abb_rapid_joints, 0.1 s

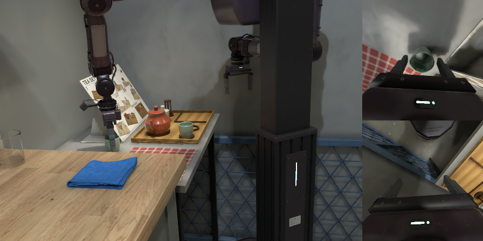R joints -4 1 -14 99 0 -95 13, 422 -137 131, 0 0 -100, 0 100 0, 110. L joints 50 76 -105 84 -35 -4 -1, 301 495 48, 0 0 -100, 99 -14 0, 78. Torso joints 929. Base. Camera -1028 701 515, 89 -33 -30, -37 -93 -7
T_ROB_R: MoveAbsJ [-3.9,1.0,-14.0,99.1,0.5,-95.1,13.5], vmax, fine, tool0;
T_ROB_R: g_MoveTo 110.0;
T_ROB_L: MoveAbsJ [50.0,76.3,-105.4,83.6,-35.1,-3.7,-1.3], vmax, fine, tool0;
T_ROB_L: g_MoveTo 77.7;
Set_torso [928.7];
Set_base [0.0,0.0,0.0];

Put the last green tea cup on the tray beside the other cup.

T_ROB_R: MoveAbsJ [-3.9,1.0,-13.9,99.2,0.5,-95.1,13.5], vmax, fine, tool0;
T_ROB_L: MoveAbsJ [48.9,74.9,-105.5,82.0,-33.7,-3.5,-1.2], vmax, fine, tool0;
Set_base [0.1,0.0,0.0];
